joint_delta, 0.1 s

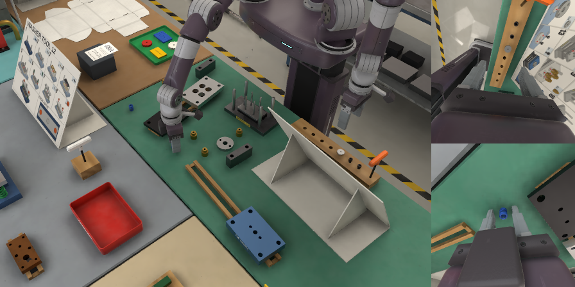R joints -18 87 2 49 0 41 39, 557 -24 868, 0 0 -100, -36 -93 0, 39. L joints 65 3 50 128 -30 0 -118, 143 360 1032, 0 0 -100, 99 10 0, 72. Torso joints 875. Base. Camera 1082 843 1974, -43 -52 -74, -78 63 0

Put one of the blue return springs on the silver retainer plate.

R500499500501499500500461 B500500500
